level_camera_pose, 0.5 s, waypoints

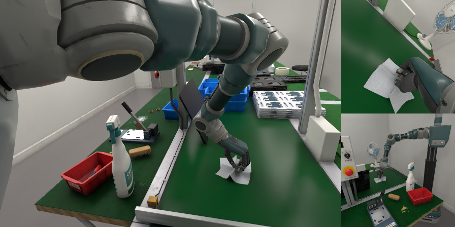R 208 469 632, 2 100 -1, 98 -2 -19, 0, tips 16 43 122, 21 56 124, 4 56 124, -12 54 122, -27 56 109. Camera 485, -3 36 93, 100 7 0
R552617408502600499598498481000t500500500i500500500m500500500r500500500l500500500

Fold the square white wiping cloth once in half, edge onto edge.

R552612408t501506498i500493498m500498500r500499500l500499500
